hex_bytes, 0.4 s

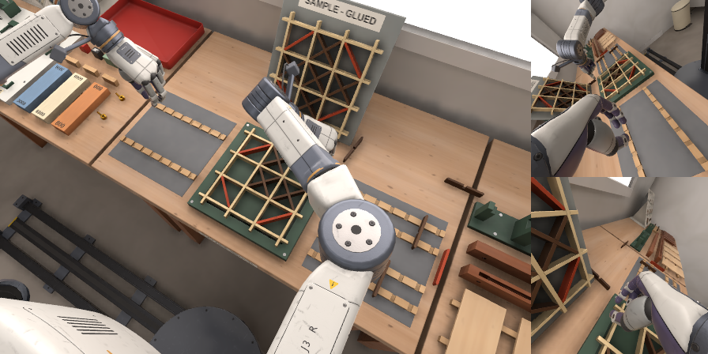R 97 671 410, 10 98 15, 93 -4 -37, 6, tips 15 32 125, 16 61 126, 6 43 74, -10 40 66, -21 39 59. L -316 601 529, 0 100 0, -86 0 50, 17, tips 15 -31 124, 24 -62 125, 6 -62 125, -10 -40 66, -21 -39 59. Camera 740, -5 89 45, 100 5 0

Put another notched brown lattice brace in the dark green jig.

9CBAA38F4709942C2CF16800800800800800800800800800800800800800800800800800800800800800D44800800800800800800800800800800800800800800800
